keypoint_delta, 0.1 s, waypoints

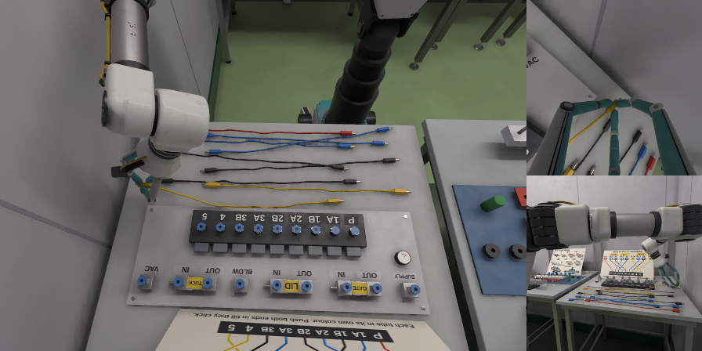R -283 591 264, -53 85 2, -18 -13 98, 10, tips 0 -12 199, 7 4 198, -12 8 199. Base. Camera 654, -1 90 43, 100 1 0

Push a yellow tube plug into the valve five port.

R498480502536516496543524477t500503499i500500500m503496499 B500500500
